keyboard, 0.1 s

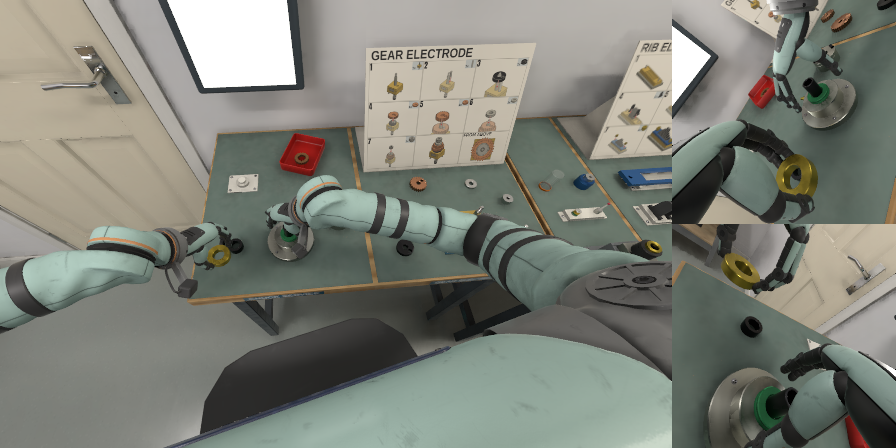R -101 551 304, 0 100 0, -84 0 54, 77, tips 12 -6 104, 20 84 106, 6 84 105. L -231 516 233, -1 100 -1, -36 -1 -93, 38, tips 13 -13 104, 21 -64 106, 5 -63 106. Base. Head -17 56. Camera 1426, 2 86 51, 100 -2 0

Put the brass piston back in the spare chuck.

R> r11 x1 L> d9 r2 w5 x15
